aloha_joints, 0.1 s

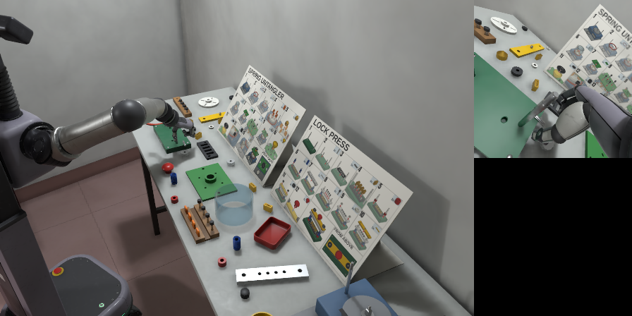R joints 143 54 25 113 69 47 -84, 534 -247 58, 10 18 -98, 86 -51 0, 39, tips 13 4 105, 13 75 107, 6 37 62, -8 34 55. Torso joints 630. Base. Camera -434 -1221 887, 66 49 -57, 59 -81 -2
[2.495, 0.947, 0.440, 1.971, 1.200, 0.826, -1.459, 0.48, 0.013, 0.004, 0.105, 0.013, 0.075, 0.107, 0.006, 0.037, 0.062, -0.008, 0.034, 0.055, 0.630, 0.000, 0.000, 0.000]

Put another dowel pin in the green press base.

[2.586, 1.163, 0.385, 2.019, 1.141, 0.720, -1.491, 0.34, 0.013, 0.017, 0.105, 0.013, 0.069, 0.106, 0.006, 0.037, 0.062, -0.008, 0.034, 0.055, 0.630, 0.000, 0.000, 0.000]
